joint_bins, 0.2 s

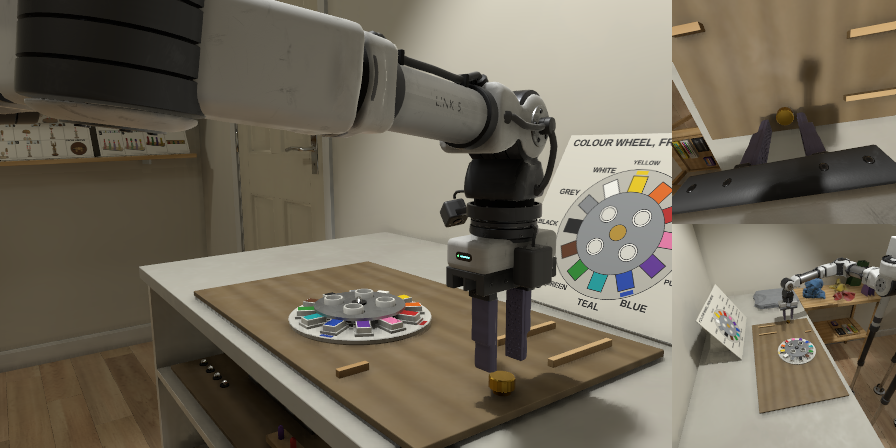R joints 82 87 -98 101 85 -83 -79, 673 -266 55, 0 0 -100, 99 14 0, 37. Torso joints 652. Base. Camera 285 -664 273, 45 88 -15, 89 -46 -3

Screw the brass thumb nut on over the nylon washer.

128 128 128 127 128 128 126 85 128 128 128 128
